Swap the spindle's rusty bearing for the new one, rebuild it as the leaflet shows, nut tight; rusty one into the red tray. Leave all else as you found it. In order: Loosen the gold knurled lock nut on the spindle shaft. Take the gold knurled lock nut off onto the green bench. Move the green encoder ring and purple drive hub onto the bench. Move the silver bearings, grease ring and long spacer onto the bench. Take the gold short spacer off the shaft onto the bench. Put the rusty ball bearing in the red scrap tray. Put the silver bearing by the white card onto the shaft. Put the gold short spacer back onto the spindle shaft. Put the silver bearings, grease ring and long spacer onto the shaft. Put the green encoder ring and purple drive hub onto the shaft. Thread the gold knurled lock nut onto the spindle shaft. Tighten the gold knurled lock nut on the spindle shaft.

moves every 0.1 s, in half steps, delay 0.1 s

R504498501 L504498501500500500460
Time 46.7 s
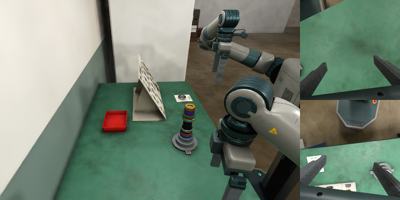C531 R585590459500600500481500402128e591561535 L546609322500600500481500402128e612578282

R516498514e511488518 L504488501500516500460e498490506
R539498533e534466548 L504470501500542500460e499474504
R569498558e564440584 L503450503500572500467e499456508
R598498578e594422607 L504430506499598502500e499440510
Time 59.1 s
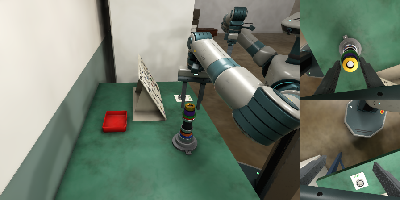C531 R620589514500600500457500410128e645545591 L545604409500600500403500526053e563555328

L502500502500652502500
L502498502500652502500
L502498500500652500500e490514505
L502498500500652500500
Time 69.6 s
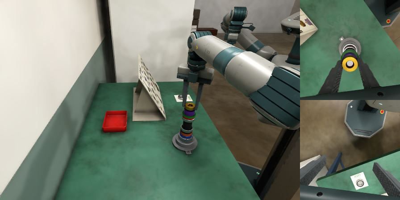C531 R620589514500600500457500410128e645545591 L544604409500600500590500456042e569543328

hold
hold
L506496500500536500515e484522501
L504496500500574500511
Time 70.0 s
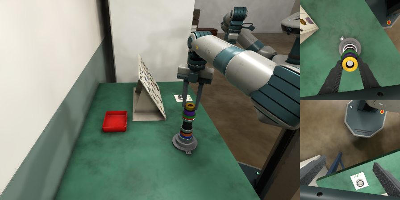C531 R620589514500600500457500410128e645545591 L544604409500600500590500457042e569543328

L502498500500614500500
L500500500500634500500
L502500500500640500500e488518503
L502498502500638500500
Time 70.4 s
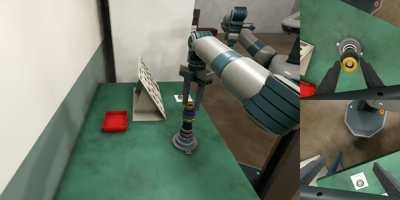C531 R620589514500600500457500410128e645545591 L544603409500600500550500413053e566548328

L504498500500638500500e494508504
L502498500500642500500
L502498500500646500500
L502498500500650500500e488516505
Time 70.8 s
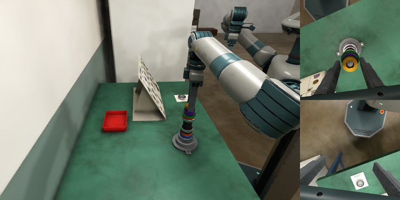C531 R620589514500600500457500410128e645545591 L544603409500600500473500404053e565550328

L502498500500650502500
L502498500500652502500
L504498500500652502500e488516505
L504498500498652500500
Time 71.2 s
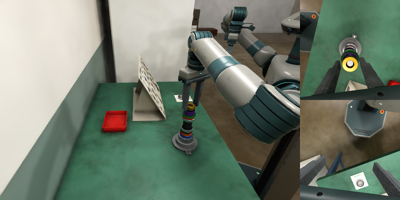C531 R620589514500600500457500410128e645545591 L545603409500600501410500457053e563554328

L502498500498652500500
L502498500500652500500e490516503
L502500500500652500500
L502498500500650502500
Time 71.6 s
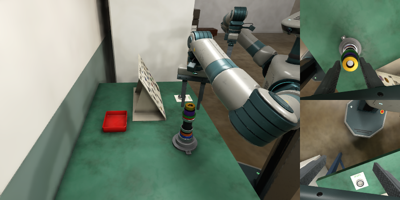C531 R620589514500600500457500410128e645545591 L545603409500600500408500540053e561556329

L502498500500650502500e490516505
L502498500500650500500
L502498500500652500500
L504498502500652500500e490514505
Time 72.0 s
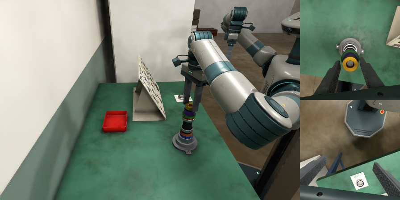C531 R620589514500600500457500410128e645545591 L545603409500600500470500595053e560559329

L504498502500652500500
L504498500500652500500
L504498500500650500500e492512505
L502498500500622500500
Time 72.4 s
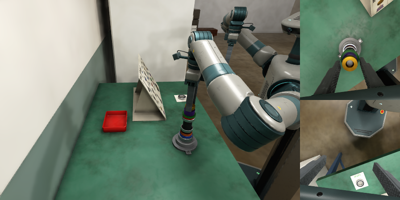C531 R620589514500600500457500410128e645545591 L544603409500600500543500590053e558562330

L502498500500576500500
hold
hold
hold
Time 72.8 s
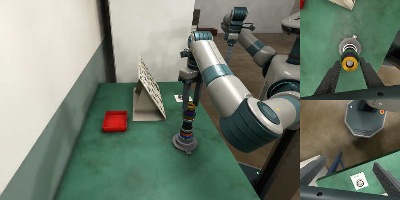C531 R620589514500600500457500410128e645545591 L544603409500600500584500555053e558563330

hold
L504498500500464500460
L504496500500426500460
L504496500500388502460
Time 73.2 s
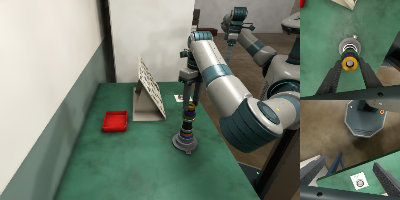C531 R620589514500600500457500410128e645545591 L544603408500600500579500562042e558563330

L504496502500366502490e506484498
L502496502500354500490
L502496502500350500490
L502496502500348500500e508480499
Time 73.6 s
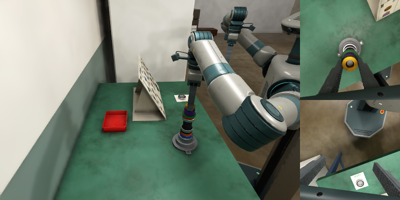C531 R620589514500600500457500410128e645545591 L544603409500600500517500599042e559561329

L502496500500348500500
L502496500500348500500
L502496500500348500500e508482499
L502496500500348500500
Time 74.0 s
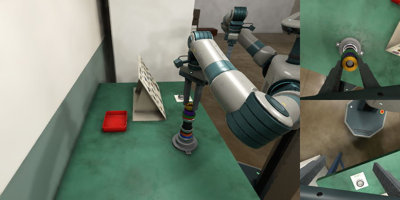C531 R620589514500600500457500410128e645545591 L545603409500600500445500584042e560559329

L502496500500348500500
L504496500500348500500e510478501
L504496500500350500500
L504496500500348500500
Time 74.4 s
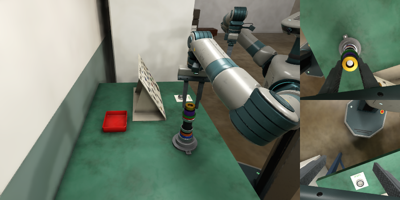C531 R620589514500600500457500410128e645545591 L545603409500600500400500503042e562556329

L504496500500348500500e510478501
L504496500500348500500
L504496500500348500500
L506498500500350500500e510478503
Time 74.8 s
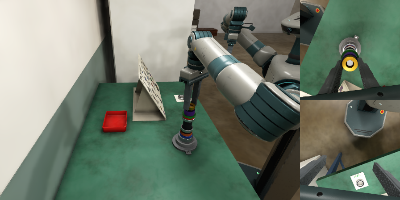C531 R620589514500600500457500410128e645545591 L544603410500600500432500426042e564552328

L506498500500348500500
L506498500500348500500
L506498500500348500500e512476503
L506498502500348500500
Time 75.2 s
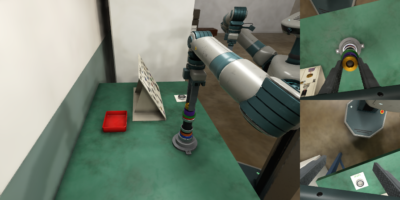C531 R620589514500600500457500410128e645545591 L544603409499600500511500401042e565549328

L506496502500350500500
L506496502500354500500e514472503
L506496502502392500500
L506496502502438500500
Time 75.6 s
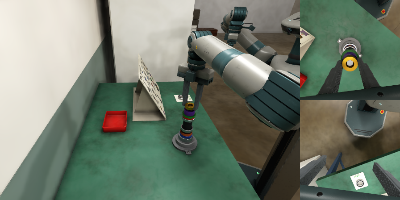C531 R620589514500600500457500410128e645545591 L544603409500600499581500442042e568545328

L504496502500476500500
hold
hold
hold
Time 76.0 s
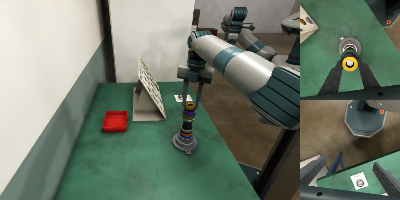C531 R620589514500600500457500410128e645545591 L544603409500600499591500458042e569544328

L504496502500536500514
L506496502500574500511
L504498502500614500500e488516501
L504498500500634500500
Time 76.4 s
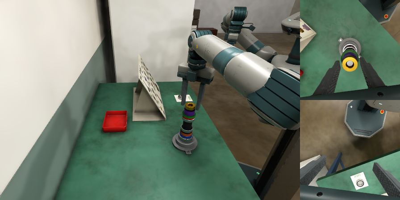C531 R620589514500600500457500410128e645545591 L544603409500600499583500444054e568545328

L502498500500644500500
L502498500500650500500e484524501
L502500500500652500500
L504498500500652500500
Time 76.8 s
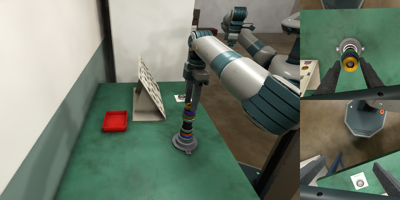C531 R620589514500600500457500410128e645545591 L544603410499600500509500400053e566548328

L504498500498650500500e486518505
L504498500498650500500
L502498500498652500500
L502498502500652500500e488516503
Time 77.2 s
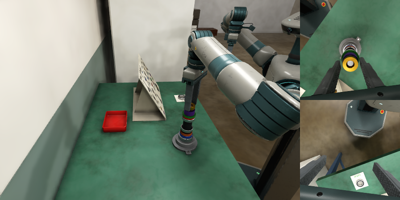C531 R620589514500600500457500410128e645545591 L545603410500600500431500427053e564552328

L502498500500652500500
L502498500500650500500
L502498500500652500500e490516503
L502498500500652500500
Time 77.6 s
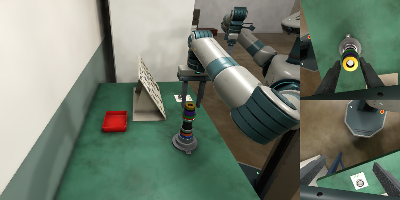C531 R620589514500600500457500410128e645545591 L545603409500600500400500504053e562555329

L502498500500652502500
L504500500500650502500e490518503
L502500500500650502500
L502498500500652500500
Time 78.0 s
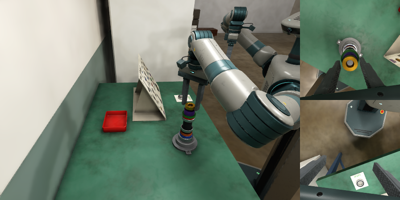C531 R620589514500600500457500410128e645545591 L545603409500600500438500578053e560558329

L502498500500652500500e490516505
L502498502500652500500
L504498502500652500500
L504498500500652500500e491510507
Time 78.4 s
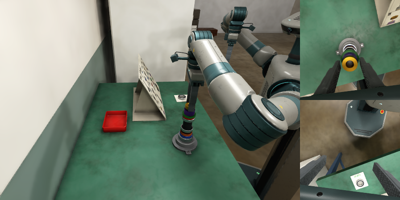C531 R620589514500600500457500410128e645545591 L544603409500600500518500598053e559561329

L504498500500646500500
L502498500500608500500
L502498500500562500500
L502498500
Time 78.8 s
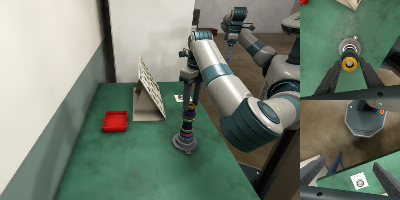C531 R620589514500600500457500410128e645545591 L544603409500600500580500560053e558563330

hold
hold
hold
L504498500500464502460
L504498500500426502460
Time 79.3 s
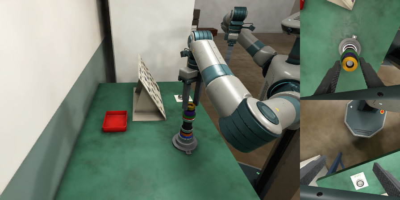C531 R620589514500600500457500410128e645545591 L544603409500600500584500555053e557563330

L504498500500388500460e506486498
L504498500500366500490
L504498500500354500490
L504498500500350500490e508482499
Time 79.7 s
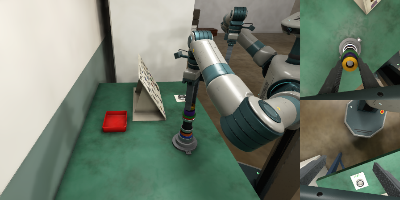C531 R620589514500600500457500410128e645545591 L544603409500600500547500588041e558562330

L504496500500348500500
L504496500500348500500
L504496500500348500500e508482499
L504496500500348500500
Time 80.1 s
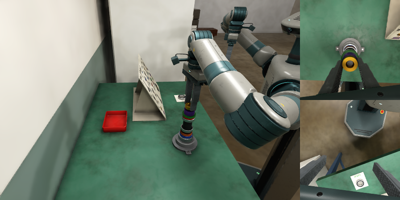C531 R620589514500600500457500410128e645545591 L544603409500600500464500593041e560559329

L504496500500348500500
L504496500500348500500e510480497
L504496500500348500500
L504496500500348500500
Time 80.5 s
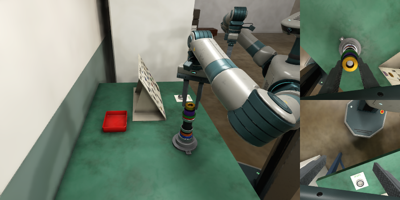C531 R620589514500600500457500410128e645545591 L545603409500600500406500534041e561556329

L504496500500348502500e508482501
L504496502500348502500
L504496502500348500500e510476501
L504498502500348502500
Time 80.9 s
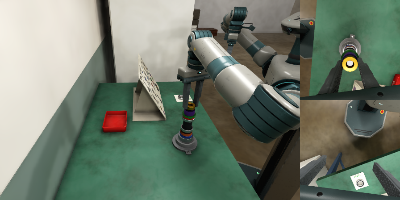C531 R620589514500600500457500410128e645545591 L544603409500600500413500451041e563553328

L504498500500350502500
L504498500500350500500e512478501
L504498500500348500500
L504498500500348500500
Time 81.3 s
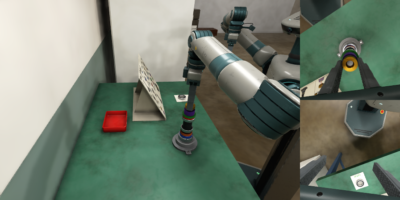C531 R620589514500600500457500410128e645545591 L544603409499600500479500402041e565550328

L504498502500348500500e512474503
L504496502500348500500
L504496502500354500500
L504490502500392500500e512476503
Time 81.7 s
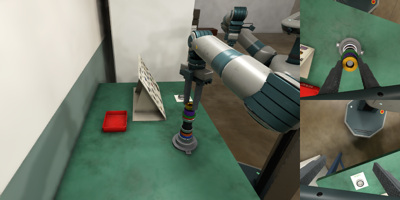C531 R620589514500600500457500410128e645545591 L544603409500600500560500420041e567546328

L504482500502438500500
L504466500
L502452500
L502448500
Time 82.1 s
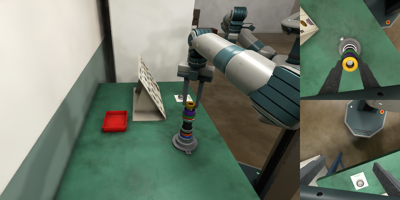C531 R620589514500600500457500410128e645545591 L544601409500600500590500457041e569543328

L502452500498500500500
L504468502
L504482500
L504492500
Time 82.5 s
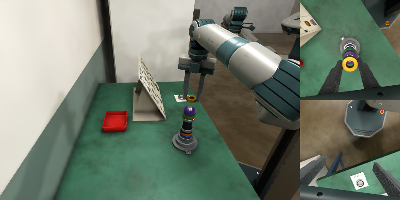C531 R620589514500600500457500410128e645545591 L544593409500600500590500457041e570540329

hold
hold
L492492479
L477488454500498500500
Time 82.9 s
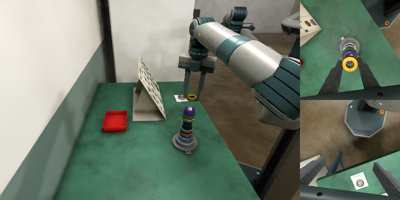C531 R620589514500600500457500410128e645545591 L544593409500600500590500457041e570540330

L462496421500496500500
L452510398500494500500
L444530385500494502500
L441546385500494502500
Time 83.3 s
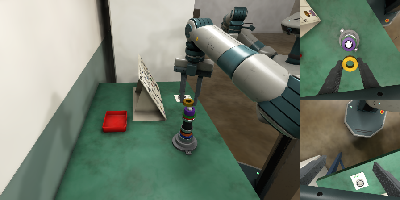C531 R620589514500600500457500410128e645545591 L538593397500600500591500459041e572546323

L446564396498494502500
L453578408498494500500
L463590427498494500500
L472598444498494502500
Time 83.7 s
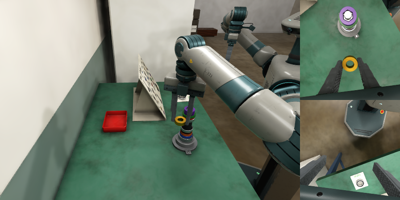C531 R620589514500600500457500410128e645545591 L528604380500600501593500462041e575561314

L481604460498494502500
L490610471498494502500
L497612484500494500500
L501612490500494500500
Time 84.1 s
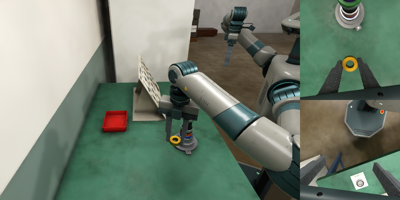C531 R620589514500600500457500410128e645545591 L525621373500600500594500465041e577573309

L502612496
L504610498500496502500
L506602500500496502500
L508588501
